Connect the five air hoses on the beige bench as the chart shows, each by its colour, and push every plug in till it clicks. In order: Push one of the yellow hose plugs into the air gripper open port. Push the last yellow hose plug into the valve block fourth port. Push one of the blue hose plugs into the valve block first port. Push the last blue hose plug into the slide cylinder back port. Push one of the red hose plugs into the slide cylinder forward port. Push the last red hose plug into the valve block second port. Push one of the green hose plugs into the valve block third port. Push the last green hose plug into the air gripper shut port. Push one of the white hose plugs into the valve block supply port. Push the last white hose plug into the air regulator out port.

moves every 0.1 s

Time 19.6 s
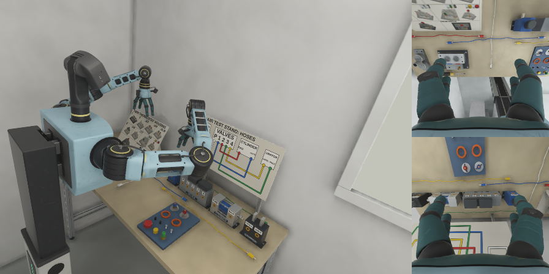C524 R503636506500600500426500567112t519434631i519566631m481566631r481434631e512612437 L427619579500600500574500433112t519566631i519434631m481434631r481566631e360597561

R499500499 L499499499
hold
hold
hold
R500499498 L500500498
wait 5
B503498500
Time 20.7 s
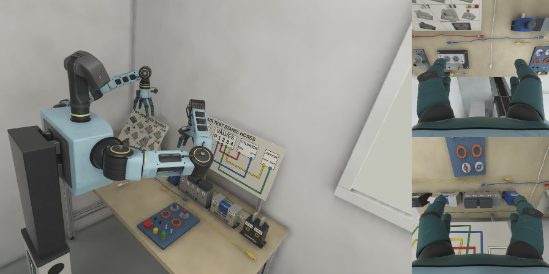C524 R503636506500600500426500567112t519434631i519566631m481566631r481434631e512612437 L427619579500600500574500433112t519566631i519434631m481434631r481566631e360597561

B512493500
B524485500
B535479500
R507503501 B542474500
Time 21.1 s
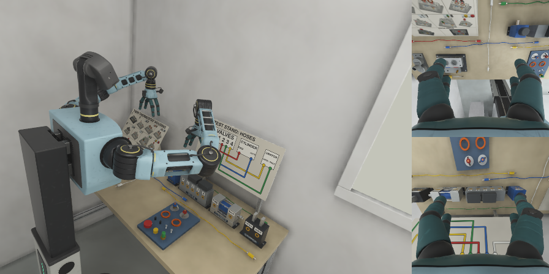C524 R514635509500600500426500567112t519434631i519566631m481566631r481434631e521612440 L438619582500600500574500433112t519566631i519434631m481434631r481566631e370597564

B545472500
L500499499 B545472500
B541475500
B533480500
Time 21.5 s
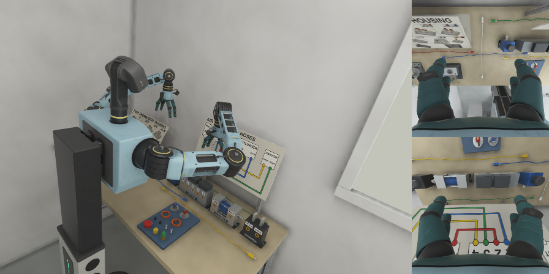C524 R536636516500600500426500567112t519434631i519566631m481566631r481434631e542612446 L460619588499600500574500433112t519566631i519434631m481434631r481566631e390597570

B522486501
B511493500
hold
hold
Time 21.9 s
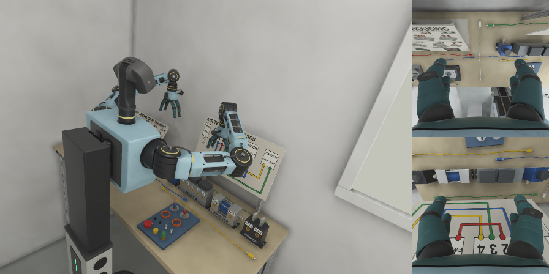C524 R540636517500600500426500567112t519434631i519566631m481566631r481434631e549612447 L464619589500600500574500433112t519566631i519434631m481434631r481566631e396597572

hold
hold
hold
hold
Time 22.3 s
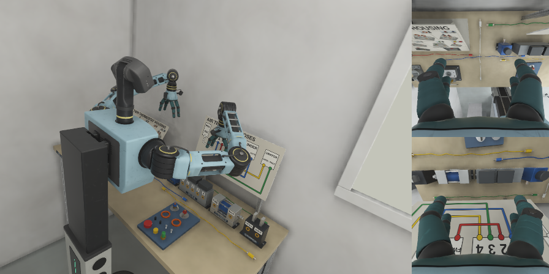C524 R540636517500600500426500567112t519434631i519566631m481566631r481434631e548612448 L463619590500600500574500433112t519566631i519434631m481434631r481566631e396597572

hold
hold
hold
hold
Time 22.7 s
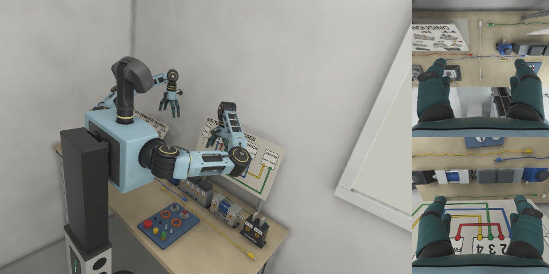C524 R540636517500600500426500567112t519434631i519566631m481566631r481434631e549612448 L463619589500600500574500433112t519566631i519434631m481434631r481566631e396597572

hold
hold
R504503490500502500500t500511500i500490500m500490500r500510500e504498490
R508507479500504500500t500512500i500488500m500488500r500512500e508495477
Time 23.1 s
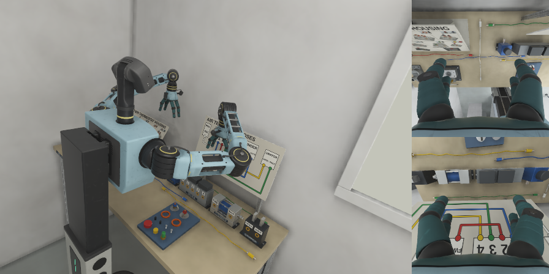C524 R540636516500600500426500567105t519440632i519561632m481561632r481439632e549612447 L463619590500600500574500433112t519566631i519434631m481434631r481566631e396597572

R516512465500506500500t500511500i500489500m500489500r500511500e512491458 Le502499500
R522517454500508500500t500510499i500490499m500490499r500510499e512487444 Le502497500
R526521445500510500500t500511498i500489499m500489499r500510499e509486436
R527524442500511501500t500511493i500489496m500489496r500511496
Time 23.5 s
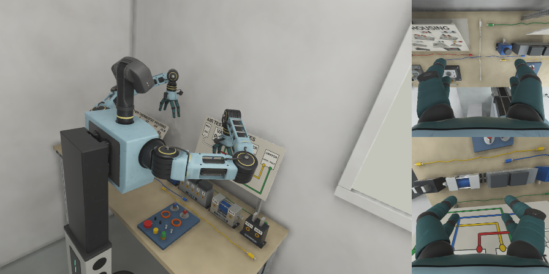C524 R547641503501600500432500573077t519455630i519547631m481547631r481452631e552609432 L463619589500600500574500433112t519566631i519434631m481434631r481566631e396597572

R527526441500512501500t500515485i500488488m500488488r500512488
R526527441500512501500t500515483i500483482m500483482r500517482
R526527442499513501500t500512486i500486484m500486484r500514484
R526528443499513500500t500509491i500489488m500489488r500511488e488504443
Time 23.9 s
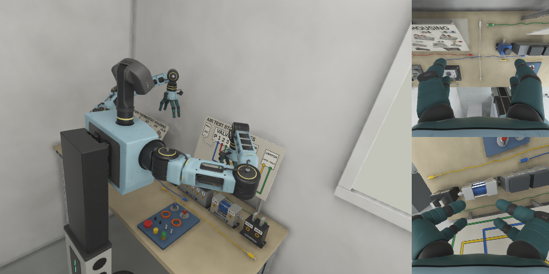C524 R554650485500600501442499582041t519473612i519529614m481529614r481470614e551610412 L463619589500600500574500433112t519566631i519434631m481434631r481566631e397597572

R527529444499513500500t500507496i500491493m500491493r500509493
R527532445499514500500t500504498r500507496
R528534447499514500500i500497498m500497498r500503498
R529535449500515500500t500502500i500500499m500500499r500500499
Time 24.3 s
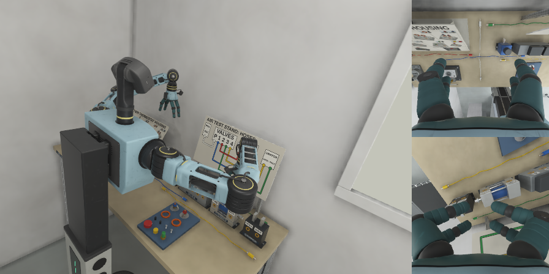C524 R563660468499600500455499589029t519478609i519523609m481523609r481477609e545611395 L463619589500600500574500433112t519566631i519434631m481434631r481566631e396597572

R530536451500516500500t500503499i500498498m500498498r500502498
R530537454500517499500t500500501i500499500m500499500r500501500
R528537458499519499500t500499500
R525535462499521499500
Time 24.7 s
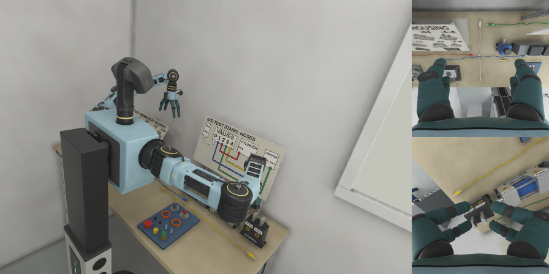C524 R572671454499600500472499596028t519478609i519522609m481522609r481478609e539612385 L463619589500600500574500433112t519566631i519434631m481434631r481566631e396597572

R523534466499523499500
R522533469500524499500
R521534472500525499500
R520534473500525500500
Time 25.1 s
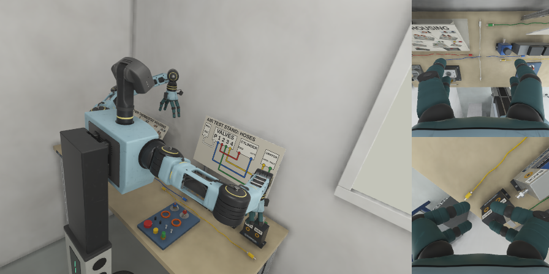C524 R578682444500600500497500600028t519478609i519522609m481522609r481478609e537612382 L464619589500600500574500433112t519566631i519434631m481434631r481566631e396597572

R518535474500525500500
R518535476500524499500
R517536478500524499500
R516536481500524499500
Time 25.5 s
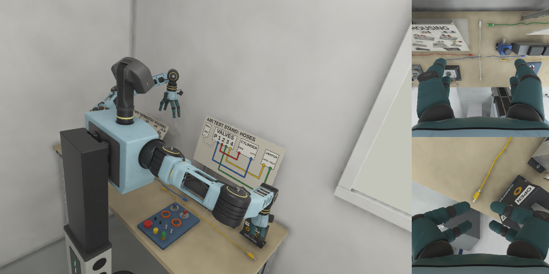C524 R584693437499600500523500597028t519478609i519522609m481522609r481478609e537612382 L464619589500600500574500433112t519566631i519434631m481434631r481566631e396597572

R513531485500521499500
R510525489500517499500
R506515493500511499500
hold
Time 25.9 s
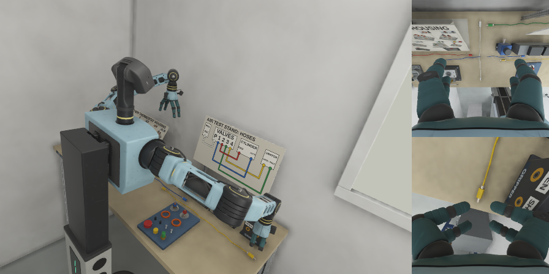C524 R588701434499600500540500592028t519478609i519522609m481522609r481478609e538614384 L464619589500600500574500433112t519566631i519434631m481434631r481566631e396597572

R500502498
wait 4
R498499500
hold
hold
hold
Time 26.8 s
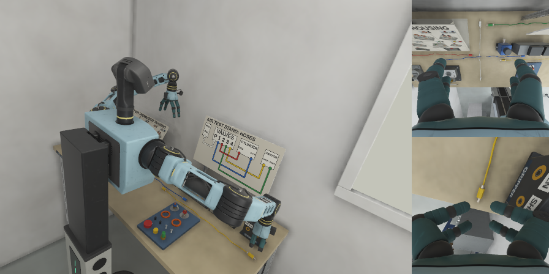C524 R588702433500600500541500591028t519478609i519522609m481522609r481478609e538614384 L464619589500600500574500433112t519566631i519434631m481434631r481566631e396597572

Rt500506506i500496503m500496503r500504503
hold
Rt500507506i500496503m500496503r500504503
Rt500507505i500495503m500495503r500505503
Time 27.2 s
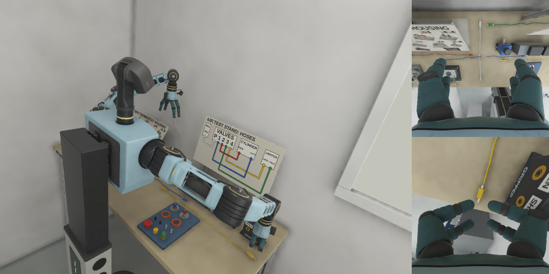C524 R588702433500600500541500591018t519485616i519518612m481518612r481482612e538614384 L464619589500600500574500433112t519566631i519434631m481434631r481566631e396597572

Rt500507505i500495503m500495503r500505503
Rt500505505i500495502m500495502r500505502
Rt500500506i500495502m500495502r500505502
Rt500496506i500495502m500495502r500505502
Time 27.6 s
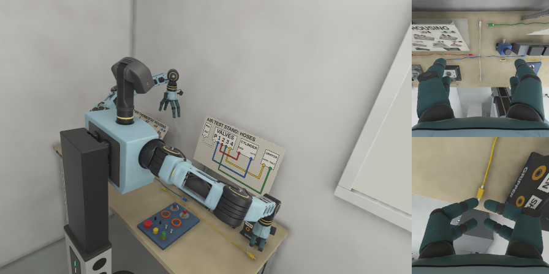C524 R588702434500600500541500591008t519489623i519512615m481512615r481488615e538614384 L464619589500600500574500433112t519566631i519434631m481434631r481566631e396597572

Rt500494506i500495502m500495502r500505502
Rt500493506i500495502m500495502r500505502
Rt500493505i500496502m500496502r500504502
Ri500498502m500498502r500502502
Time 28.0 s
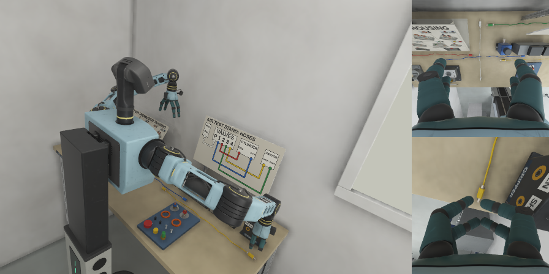C524 R588702434500600500541500591011t519480630i519507618m481507618r481493618e538614384 L464619589500600500574500433112t519566631i519434631m481434631r481566631e396597572

Ri500500503m500500503r500500503
Ri500502503m500501503r500499503
Ri500494501m500494501r500506501
Ri500504504m500504504r500496504
Ri500506504m500506504r500494504
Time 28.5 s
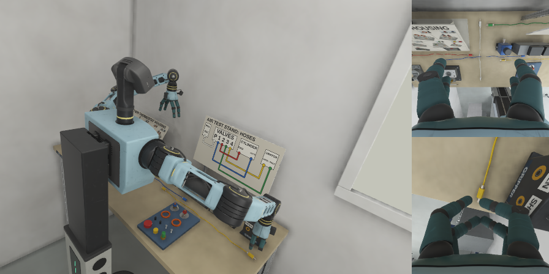C524 R588702434500600500541500591012t519479631i519507622m481508622r481492622e538614384 L464619589500600500574500433112t519566631i519434631m481434631r481566631e396597572

Ri500508504m500508504r500492504
Ri500506504m500506504r500494504
Ri500505503m500505503r500495503
Ri500504503m500504503r500496503
Ri500504503m500504503r500496503
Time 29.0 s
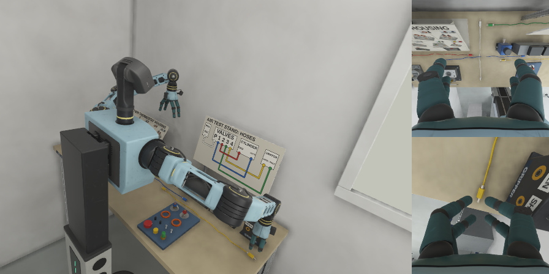C524 R588702434500600500541500591021t519479631i519516627m481517627r481483627e538614384 L464619589500600500574500433112t519566631i519434631m481434631r481566631e396597572

Ri500504503m500504503r500496503
Ri500504503m500504503r500496503
Ri500504502m500504502r500496502
hold
Ri500502501
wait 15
R496504501499503498500
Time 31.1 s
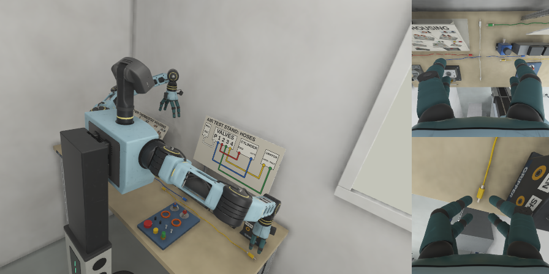C524 R588702434500600500541500591027t519479631i519522631m481522631r481478631e538614384 L464619589500600500574500433112t519566631i519434631m481434631r481566631e396597572

R492510508498505497500e503503505
R487515521499503496500e507508511
R490516512497508495500e505507509
R492515502497511494500e500517502
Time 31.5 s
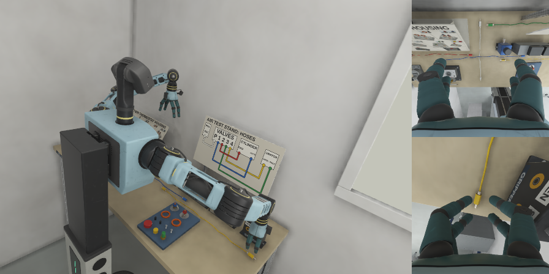C524 R585705437503600499544500590027t519479631i519523631m481522631r481478631e539616386 L464619589500600500574500433112t519566631i519434631m481434631r481566631e396597572

R493515496495515493500e498518498 Le501500501
R490515498494516491500e498521499
R488515504493518488500e496530501
R485519507492520487500
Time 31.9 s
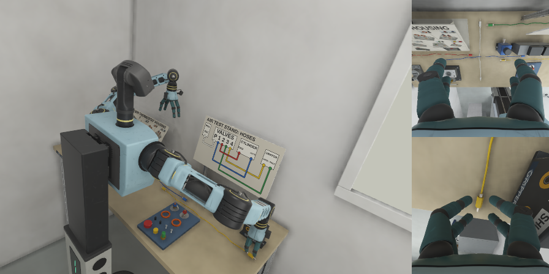C524 R585709435501600499549500587027t519479631i519522631m481522631r481478631e539618385 L464619589500600500574500433112t519566631i519434631m481434631r481566631e397597571

R483520510490522485500
R483520510490523484500e503512509
R483520510e497530506 Le500500503
Re500518506
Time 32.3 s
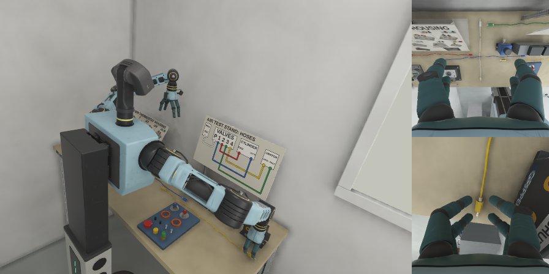C524 R584713436498600501552500585027t519479631i519523631m481522631r481478631e540619388 L463619589500600500574500433112t519566631i519434631m481434631r481566631e396596571

Re497516501
Re496515498
Re496515498
Re496515498
Re496515498
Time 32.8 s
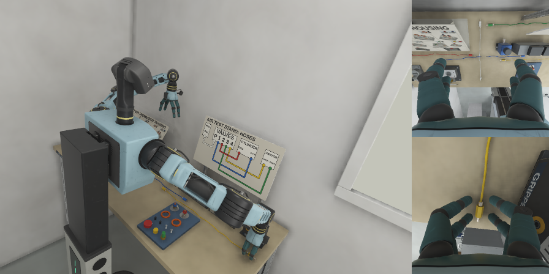C524 R584715436497600502554500584027t519479631i519522631m481522631r481478631e541619388 L464619589500600500574500433112t519566631i519434631m481434631r481566631e396597572

Re496515498
R499499500500500500500
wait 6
R495495501499493498500
R492492502498487496500
R492491502498486496500
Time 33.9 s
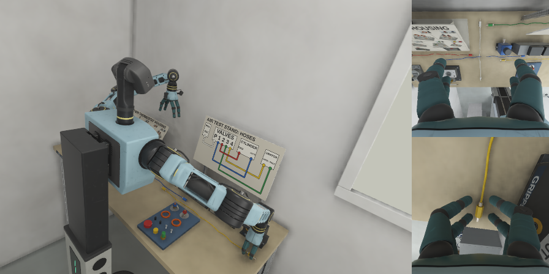C524 R583714437498600501550500587027t519479631i519522631m481522631r481478631e540619388 L464619589500600500574500433112t519566631i519434631m481434631r481566631e397597572

hold
R496497501
hold
hold
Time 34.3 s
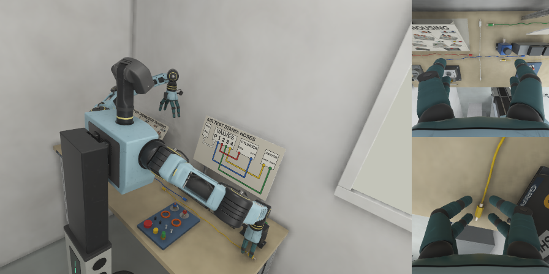C524 R582713437500600500542500591027t519479631i519522631m481522631r481478631e540618387 L464619589500600500574500433112t519566631i519434631m481434631r481566631e397597572

hold
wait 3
Re499503500
Re499504500
Re498504500
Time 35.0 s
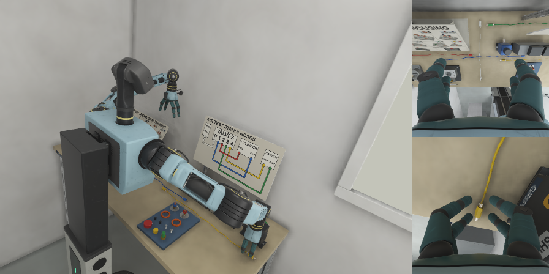C524 R582713437500600500542500591027t519479631i519522631m481522631r481478631e540618387 L464619589500600500574500433112t519566631i519434631m481434631r481566631e397597572

Re496511497 Le501498500
hold
Re494517495
Re492521494
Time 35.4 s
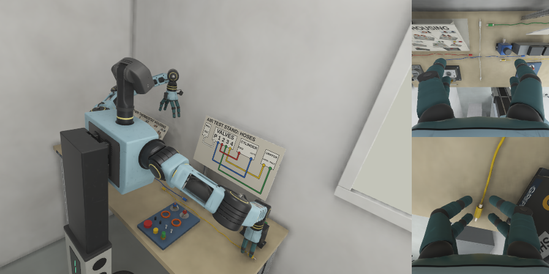C524 R582713438500600500542500591027t519479631i519522631m481523631r481478631e539621386 L464619589500600500574500433112t519566631i519434631m481434631r481566631e396597572

R499499499e489527493
Re485536492
Re479546494
Re474556497
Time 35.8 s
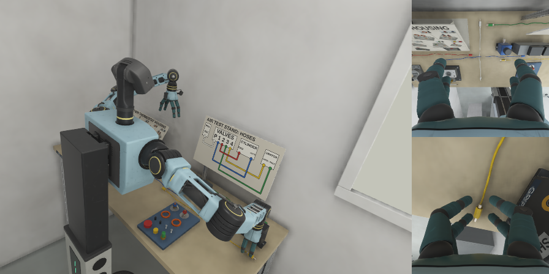C524 R582713438500600500542500591027t519479631i519523631m481523631r481478631e535630384 L464619589500600500574500433112t519566631i519434631m481434631r481566631e397597572

R500499497e470562504
Re468565512
Re467564521
R499499500e468561529
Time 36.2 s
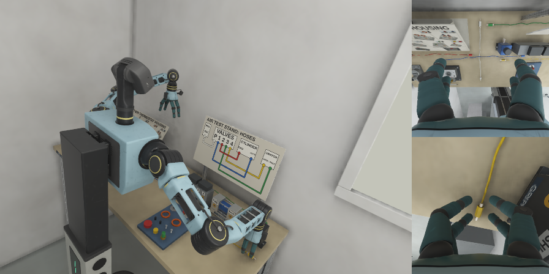C524 R582713437500600501542500591027t519479631i519522631m481523631r481477631e526649386 L464619589500600500574500433112t519566631i519434631m481434631r481566631e396597572

Re469556537
R498499501e475544536
hold
hold
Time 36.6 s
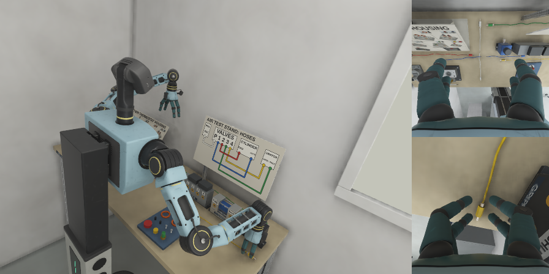C524 R582713437499600501542500591027t519479631i519522631m481523631r481477631e517663396 L464619589500600500574500433112t519566631i519434631m481434631r481566631e396597572

R499499502
hold
hold
hold
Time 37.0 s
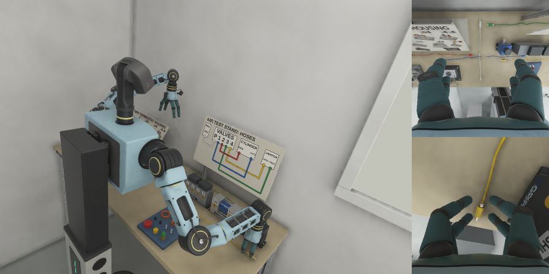C524 R582713437500600500542500591027t519479631i519522631m481523631r481477631e517664397 L463619589500600500574500433112t519566631i519434631m481434631r481566631e396597572

R499500502500505499500
R498501503500511499500
R498502503500515500500
R498503503500517500500
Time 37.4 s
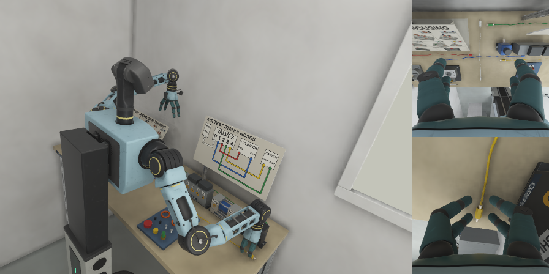C524 R582713438500600500551500586027t519479631i519522631m481523631r481477631e517665398 L463619589500600500574500433112t519566631i519434631m481434631r481566631e396597572

R498505502500517500500
R498507501500517500500
R498508500
R499509500500507500500
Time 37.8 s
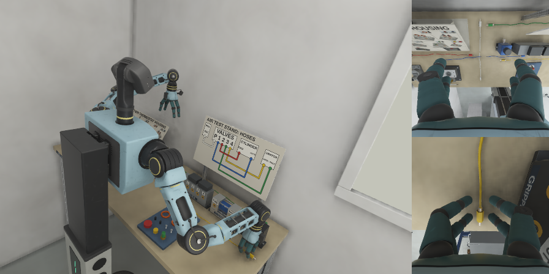C524 R582715438500600500565500576027t519479631i519522631m481523631r481477631e516667400 L463619589500600500574500433112t519566631i519434631m481434631r481566631e396597572

R499507500
hold
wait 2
R499502499
R499503499i500501501m500500501
